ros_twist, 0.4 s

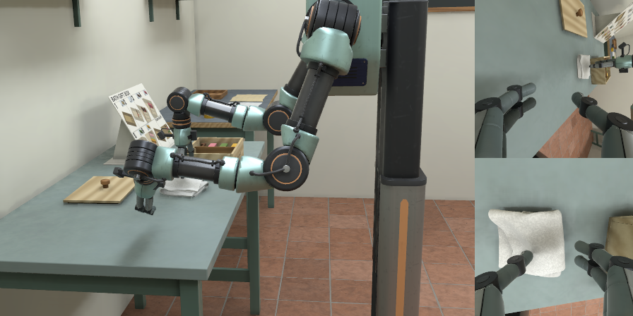R 530 -280 66, 0 -12 -99, -1 -99 12, 58, tips 0 -38 145, 12 37 146, -12 37 146. L 521 142 111, 15 -79 -60, -21 -61 76, 50, tips 0 34 146, 12 -33 147, -12 -33 147. Base. Camera 110 1551 563, 13 -96 -24, -99 -13 -2

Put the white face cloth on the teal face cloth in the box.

right_twist: {linear: {x: 0.000, y: -0.010, z: 0.013}, angular: {x: 0.11, y: -0.01, z: 0.00}}
right_gripper: {position: 0.056}
right_thumb: {thumb_x: 0.000, thumb_y: 0.004, thumb_z: 0.000}
right_index: {index_x: 0.000, index_y: -0.003, index_z: 0.000}
right_middle: {middle_x: 0.000, middle_y: -0.003, middle_z: 0.000}
left_twist: {linear: {x: 0.000, y: 0.000, z: 0.000}, angular: {x: 0.00, y: 0.00, z: 0.00}}
left_gripper: {position: 0.050}
left_thumb: {thumb_x: 0.000, thumb_y: 0.000, thumb_z: 0.000}
left_index: {index_x: 0.000, index_y: 0.000, index_z: 0.000}
left_middle: {middle_x: 0.000, middle_y: 0.000, middle_z: 0.000}
cmd_vel: {linear: {x: 0.000, y: 0.000}, angular: {z: 0.000}}
